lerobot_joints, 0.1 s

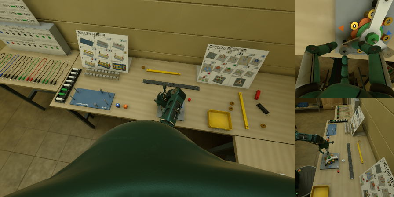R joints 30 17 71 39 -83 95, 468 -143 73, 0 -1 -100, -61 -79 1, 44, tips 0 -31 152, 26 15 152, -26 15 152. Torso joints 825. Base. Camera 94 -5 902, 48 -4 -88, -8 -100 0
{"j1.pos": 29.6, "j2.pos": 17.4, "j3.pos": 71.4, "j4.pos": 39.2, "j5.pos": -83.4, "j6.pos": 95.4, "grip.pos": 30, "thumb_x.pos": 0.0, "thumb_y.pos": -31.2, "thumb_z.pos": 151.9, "index_x.pos": 26.1, "index_y.pos": 15.1, "index_z.pos": 152.1, "middle_x.pos": -25.9, "middle_y.pos": 15.0, "middle_z.pos": 152.3, "t1.pos": 825.4, "forward.pos": 0.0, "left.pos": 0.0, "turn_left.pos": 0.0}

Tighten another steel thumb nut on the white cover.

{"j1.pos": 29.4, "j2.pos": 24.8, "j3.pos": 59.4, "j4.pos": 37.6, "j5.pos": -97.9, "j6.pos": 70.7, "grip.pos": 30, "thumb_x.pos": 0.0, "thumb_y.pos": -31.1, "thumb_z.pos": 152.0, "index_x.pos": 26.2, "index_y.pos": 14.8, "index_z.pos": 151.9, "middle_x.pos": -26.7, "middle_y.pos": 15.4, "middle_z.pos": 152.3, "t1.pos": 825.4, "forward.pos": 0.2, "left.pos": 0.0, "turn_left.pos": 0.0}
